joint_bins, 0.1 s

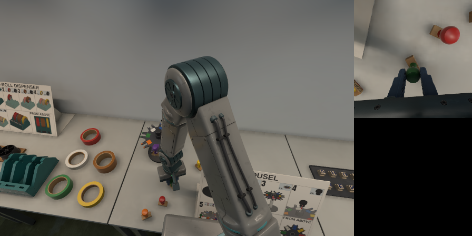R joints -36 38 3 133 -13 9 27, 336 222 61, 0 0 -100, -41 91 0, 26. Torso joints 579. Base. Camera 4 160 812, 70 8 -71, 12 -99 0

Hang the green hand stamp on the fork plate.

130 122 130 129 129 133 127 0 128 128 128 128
